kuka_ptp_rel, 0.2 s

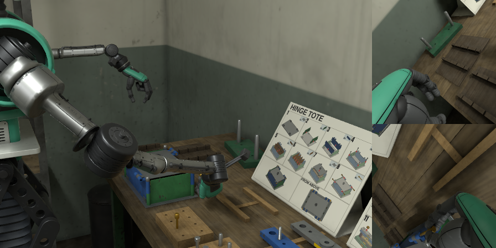R joints 41 36 -56 58 114 -53 68, 540 -120 83, 1 100 -5, 34 -5 -94, 3, tips 15 37 124, 23 53 125, 5 57 125, -11 43 56, -22 41 51. L joints 34 69 -34 87 84 -55 -19, 515 410 203, 0 0 -100, -91 42 0, 31, tips 15 -24 124, 23 -70 125, 6 -70 125, -10 -40 66, -21 -39 60. Torso joints 420. Base. Camera -39 -1276 664, 39 87 -31, 91 -41 0

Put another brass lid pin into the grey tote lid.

R: PTP_REL {A1 0.01, A2 -0.73, A3 -0.34, A4 0.39, A5 -0.72, A6 0.85, A7 0.91}
R: GRIP(0.0)
L: GRIP(30.5)
